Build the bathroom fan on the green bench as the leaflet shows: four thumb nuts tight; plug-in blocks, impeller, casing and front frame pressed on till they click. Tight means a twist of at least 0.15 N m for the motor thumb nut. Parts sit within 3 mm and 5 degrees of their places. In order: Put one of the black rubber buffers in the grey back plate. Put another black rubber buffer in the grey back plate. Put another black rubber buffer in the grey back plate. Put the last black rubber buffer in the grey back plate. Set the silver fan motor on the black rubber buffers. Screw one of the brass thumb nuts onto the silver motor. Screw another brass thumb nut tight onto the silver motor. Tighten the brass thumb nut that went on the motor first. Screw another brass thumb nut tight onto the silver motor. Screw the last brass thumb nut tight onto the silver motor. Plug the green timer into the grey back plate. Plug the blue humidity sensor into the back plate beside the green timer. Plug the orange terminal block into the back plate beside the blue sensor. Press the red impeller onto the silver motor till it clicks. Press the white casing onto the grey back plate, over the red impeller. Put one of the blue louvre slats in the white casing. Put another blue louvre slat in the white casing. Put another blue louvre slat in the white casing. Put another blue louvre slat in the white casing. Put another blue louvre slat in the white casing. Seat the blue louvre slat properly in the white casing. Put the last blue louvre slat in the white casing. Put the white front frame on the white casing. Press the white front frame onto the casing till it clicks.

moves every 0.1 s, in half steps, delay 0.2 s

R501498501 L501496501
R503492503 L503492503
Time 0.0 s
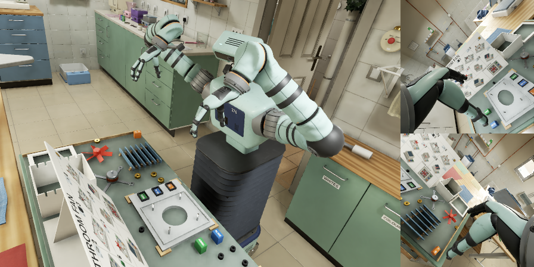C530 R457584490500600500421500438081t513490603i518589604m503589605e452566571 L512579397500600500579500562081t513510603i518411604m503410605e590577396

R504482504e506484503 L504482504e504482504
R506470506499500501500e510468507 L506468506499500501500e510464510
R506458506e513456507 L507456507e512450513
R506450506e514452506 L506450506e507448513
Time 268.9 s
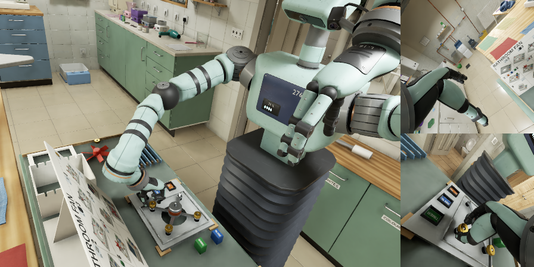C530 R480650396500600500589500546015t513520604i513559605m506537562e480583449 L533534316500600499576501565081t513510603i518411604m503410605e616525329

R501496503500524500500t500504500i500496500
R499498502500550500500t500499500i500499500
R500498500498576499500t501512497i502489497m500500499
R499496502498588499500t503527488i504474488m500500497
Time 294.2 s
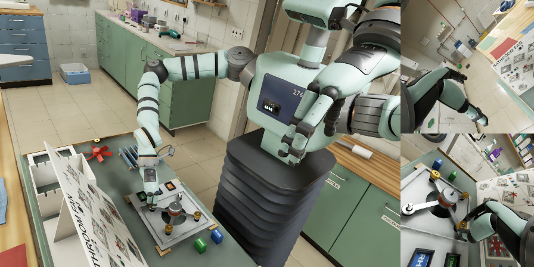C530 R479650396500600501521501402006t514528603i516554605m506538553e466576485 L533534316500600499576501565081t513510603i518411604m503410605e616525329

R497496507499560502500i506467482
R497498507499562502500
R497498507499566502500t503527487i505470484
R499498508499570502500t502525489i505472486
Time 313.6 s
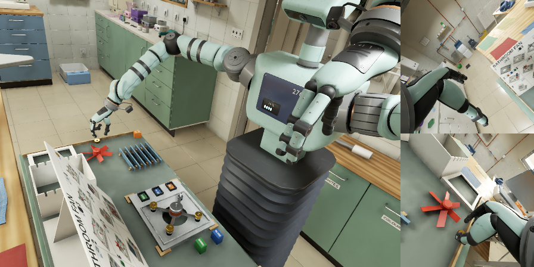C530 R413647481500600499419500441017t513519604i513560605m505537562e478559531 L532534316500600499576501565081t513510603i518411604m503410605e616525329

R500514504
R503506499
R503500499
hold
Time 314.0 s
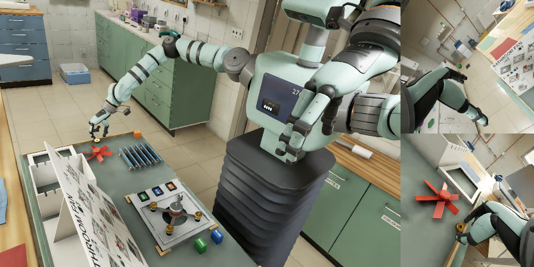C530 R411652483500600500418500442017t513519604i513560605m505537562e477562530 L532534316500600499576501565081t513510603i518411604m503410605e616525329

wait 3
R503496499
R505494498
hold
hold
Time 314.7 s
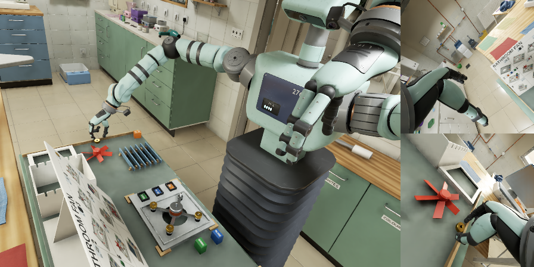C530 R411652483500600500418500442017t513519604i513560605m505537562e477563530 L532534316500600499576501565081t513510603i518411604m503410605e616525329

hold
R495504498t500496500i500503500
R486512496e490516483
R488514497
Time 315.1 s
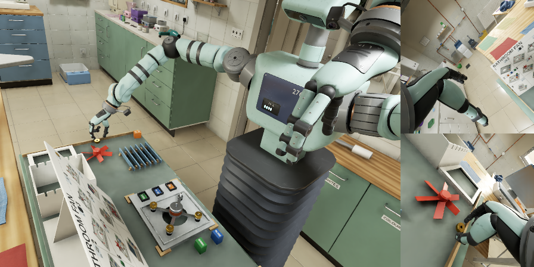C530 R411652483500600500418500442017t513519604i513560605m505537562e477562530 L533534316500600499576501565081t513510603i518411604m503410605e616525329

R496514498t500499500
R502510501
R502504501
R502500501
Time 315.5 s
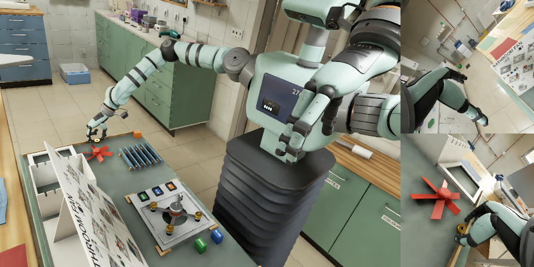C530 R409655482500600500419501442022t513515604i513563606m505537562e476566527 L532534316500600499576501565081t513510603i518411604m503410605e616525329

hold
hold
R503496499t500503500i500497500
Rt500505500i500494500
hold
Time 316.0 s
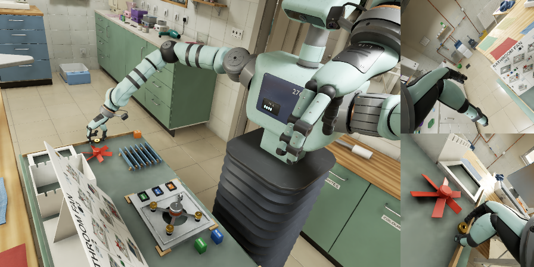C530 R409657483500600500418500442022t513515604i513563606m505537562e476567527 L533534316500600499576501565081t513510603i518411604m503410605e616525329

Rt500504500i500494500
Rt500503500i500494500
Rt500503500i500494500
Rt500504500i500494500
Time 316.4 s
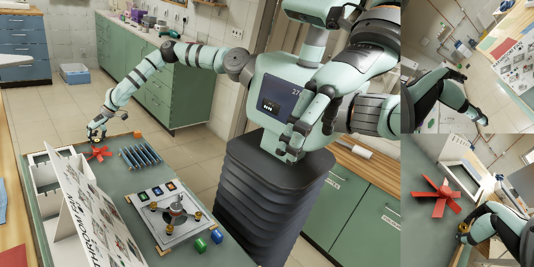C530 R409657482500600500418500442014t513520604i513557606m505537562e476567527 L532534316500600499576501565081t513510603i518411604m503410605e616525329

Rt500504500
Rt500502500i501495499
Rt501506498i502491497m500500498
Rt501511497i502487495m500500497
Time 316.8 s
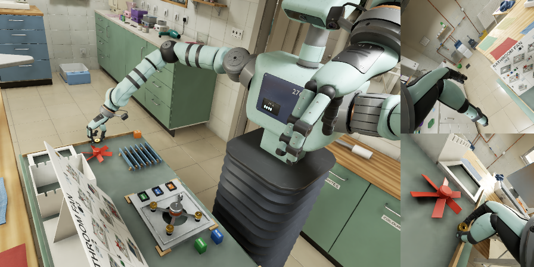C530 R409657482500600500418500442010t513522604i513553606m505537562e476567527 L532534316500600499576501565081t513510603i518411604m503410605e616525329

Rt501512496
Rt501514496i502488496m500500497
hold
Rt501513497m500500497
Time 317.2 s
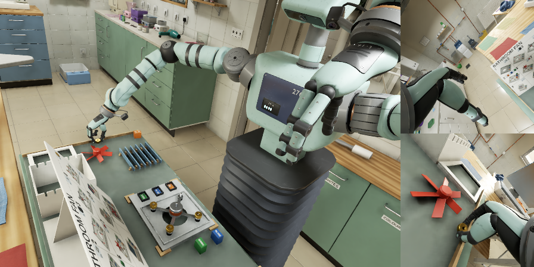C530 R409657483500600500418500442009t513522604i513550605m505537560e476567527 L532534316500600499576501565081t513510603i518411604m503410605e616525329

hold
hold
R505476498500498500500m500500498
R512460492500492500500
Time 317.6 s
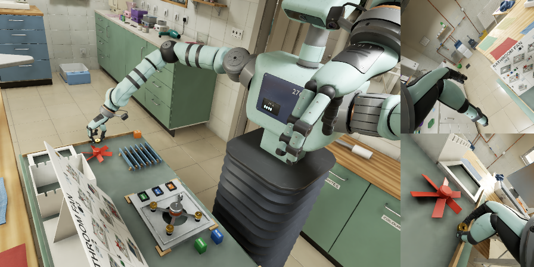C530 R409657483500600500418500442008t513523604i514551606m505537557e476567527 L532534316500600499576501565081t513510603i518411604m503410605e616525329

R535462476500482500500
R557470460500472500500m500500498
R571480448498466499500
R579488441498464499500
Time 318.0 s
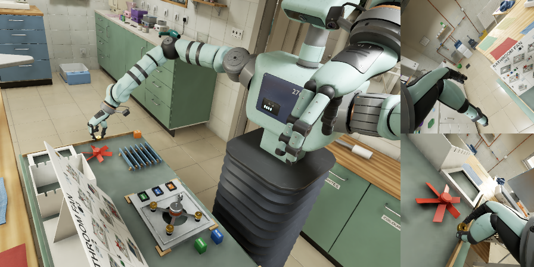C530 R412651480500600500423500437008t513523604i514551606m505537555e477562529 L532534316500600499576501565081t513510603i518411604m503410605e616525329

R579490439500464500500
R579490439500462500500
R582492438499462497500
R582492438499462497500
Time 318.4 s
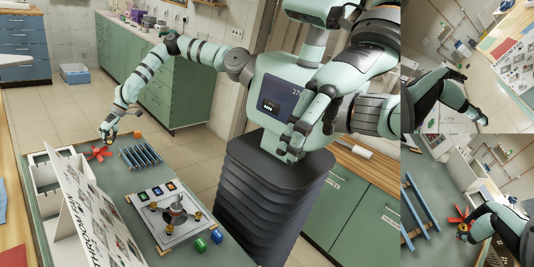C530 R427648468499600500442500419008t513523604i514551606m505537554e478559531 L533534316500600499576501565081t513510603i518411604m503410605e616525329

R581492440500462500500t502513497m500501499e489500484
R581492440500462500500e488504482
R582492438499462497500
R581490440499462497500
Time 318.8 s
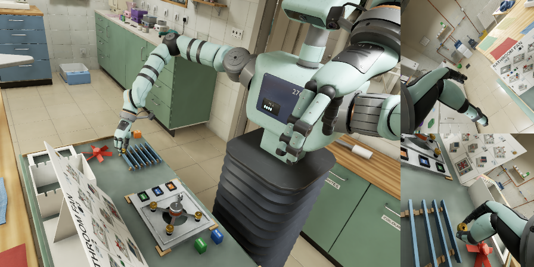C530 R444647455499600500467500406008t513523604i514551606m505538553e477559529 L533534316500600499576501565081t513510603i518411604m503410605e616525329

R581492440500464500500
R579490441500464500500
R579492441501462498500
R579492441499462497500
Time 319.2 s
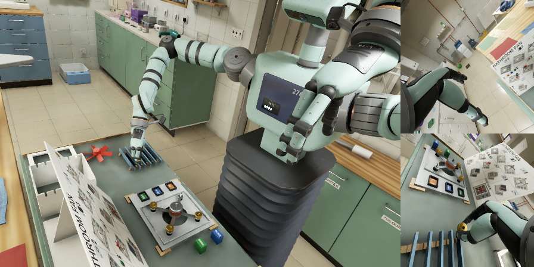C530 R461646442500600500494500400009t513523605i514551606m505538553e474562525 L533534316500600499576501565081t513510603i518411604m503410605e616525329

R578492442498464499500
R578490442500464500500
R580490441500464500500
R578490442498464499500
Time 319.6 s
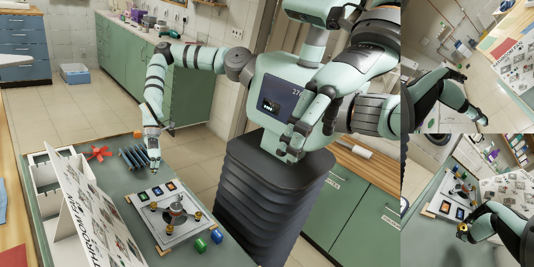C530 R478645428500600500523500403009t513523605i514551606m505538553e470568516 L533534316500600499576501565081t513510603i518411604m503410605e616525329

R572492446498466499500e487516431
R561494455500470500500
R545498467500478500500
R529506480500488500500
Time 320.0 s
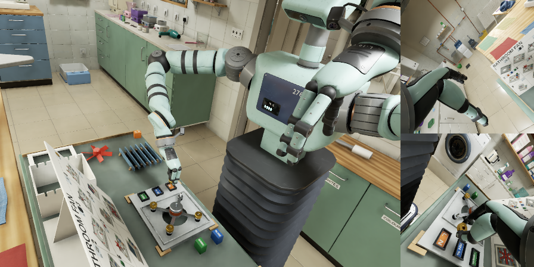C530 R494643416500600500548500412009t513523605i514551606m505538553e467572501 L533534316500600499576501565081t513510603i518411604m503410605e616525329

R514508493
R506506501498498499500
hold
Rt503513496
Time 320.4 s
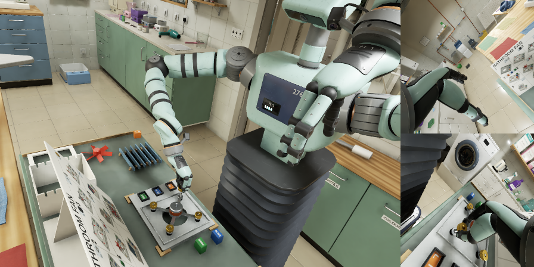C530 R501645410500600500557500418009t513523605i514551606m505538553e467575494 L533534316500600499576501565081t513510603i518411604m503410605e616525329

hold
hold
hold
hold
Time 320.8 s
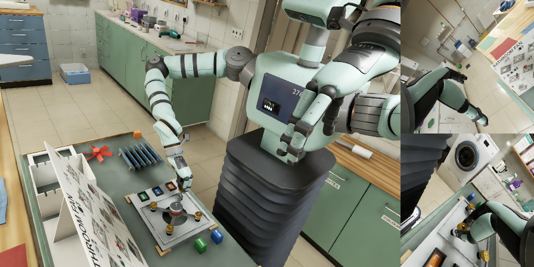C530 R501645411500600500558500418009t515523604i514551606m505538553e467576494 L533534316500600499576501565081t513510603i518411604m503410605e616525329

R498498504
Rt500512497
hold
hold
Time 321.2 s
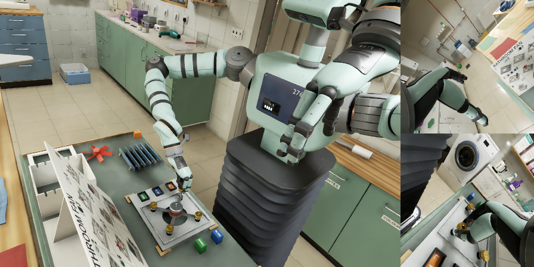C530 R501645411500600500558500418009t515523604i514551606m505538553e467576494 L533534316500600499576501565081t513510603i518411604m503410605e616525329

R502498501
hold
R504500502
R504502502
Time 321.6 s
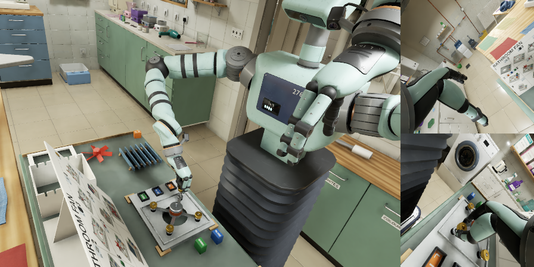C530 R501646411500600500558500418009t515523604i514551606m505538553e467576494 L533534316500600499576501565081t513510603i518411604m503410605e616525329

R502504501
R502504501
R502504501
R501504503
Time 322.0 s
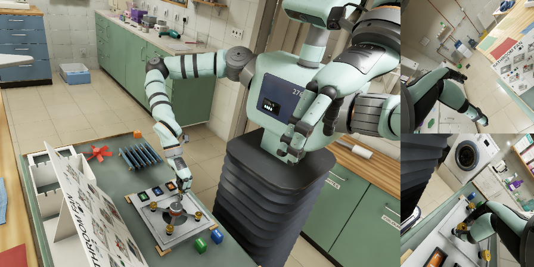C530 R501647411500600500558500418009t515523604i514551606m505538553e467576494 L533534316500600499576501565081t513510603i518411604m503410605e616525329

R501506503
R502510501
R502496501
R499492502
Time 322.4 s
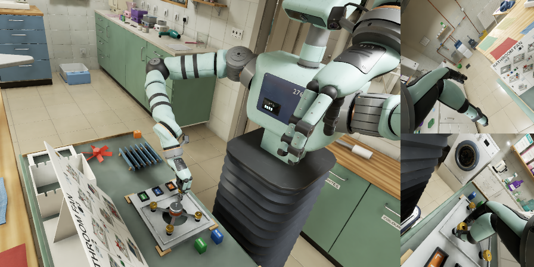C530 R501647411500600499558499418009t515523605i514551606m505538553e467577494 L533534316500600499576501565081t513510603i518411604m503410605e616525329

Rt499508498i501492497
hold
hold
Rt500506498i501495498
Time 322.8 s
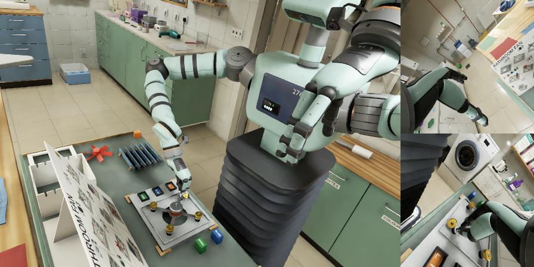C530 R501647410500600500558500418000t514532603i515541603m505538553e467577494 L533534316500600499576501565081t513510603i518411604m503410605e616525329

Rt500506498i501494498
R502498501
Rt499500502i499502503m500498510
hold
Rt499502501i499500501
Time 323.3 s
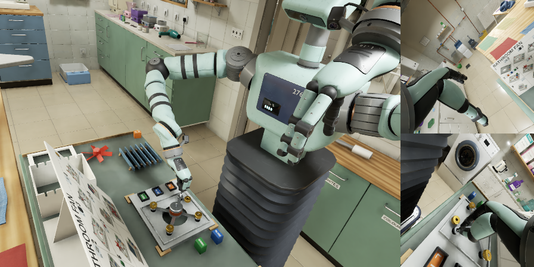C530 R501647411500600500558500418000t514532603i515541603m505538553e467577494 L533534316500600499576501565081t513510603i518411604m503410605e616525329

R504496502t499499500i499503500
R506486501500504500500t499493500i498511500
R512478499502508501500t500487500i499516500
R521490496502514501500t500485500i499517500
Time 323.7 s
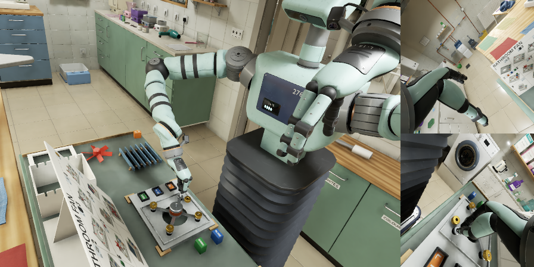C530 R501647411500600500558500418000t513532605i514543605m505536562e467577494 L533534316500600499576501565081t513510603i518411604m503410605e616525329

R528506495500518500500
R526514496500514500500
R516516498500508500500
R509512500
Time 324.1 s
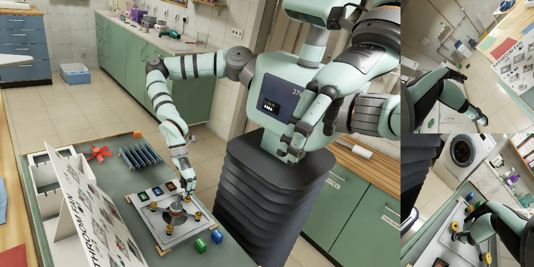C530 R505646410500600501550500413019t513518605i513561606m505536563e467578493 L533534316500600499576501565081t513510603i518411604m503410605e616525329

R504508502
hold
hold
hold
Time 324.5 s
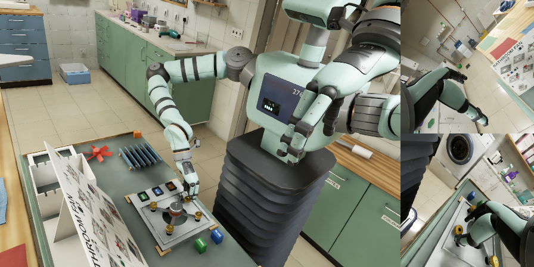C530 R507649409500600501546500411022t512515605i513563606m505536563e468581492 L533534316500600499576501565081t513510603i518411604m503410605e616525329

R499508502
R498516504499502502500
R501516503
R502512501
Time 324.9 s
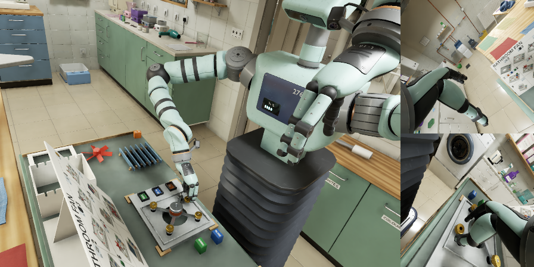C530 R507650409500600501546501411022t512515605i513563606m505536563e468582492 L533534316500600499576501565081t513510603i518411604m503410605e616525329

R502506501
R501502503
R501500503
hold
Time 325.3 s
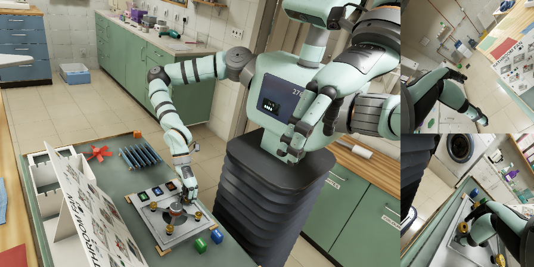C530 R507653409500600500546501411022t512515605i513563606m505536563e469584492 L533534316500600499576501565081t513510603i518411604m503410605e616525329

R502498501
hold
Rt500504500i500497500
Rt500506500i500494500
hold
Rt500505500i500494500
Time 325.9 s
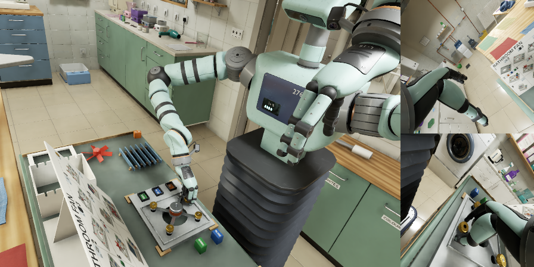C530 R507654409500600500546501411019t513517605i513562606m505536562e469584492 L533534316500600499576501565081t513510603i518411604m503410605e616525329

Rt500504500i500494500
Rt500504500i500494500
Rt500504500i500493500
Rt500503499i500496499
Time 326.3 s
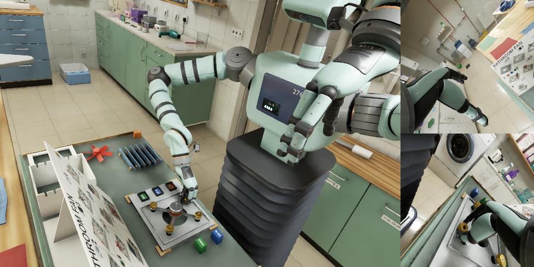C530 R507654409500600500546501411010t513523605i513555606m505536562e469584492 L533534316500600499576501565081t513510603i518411604m503410605e616525329

Rt501507498i502492497m500500498
Rt501512496i502488495m500500497
Rt501513496
Rt501513496i501488496m500500497
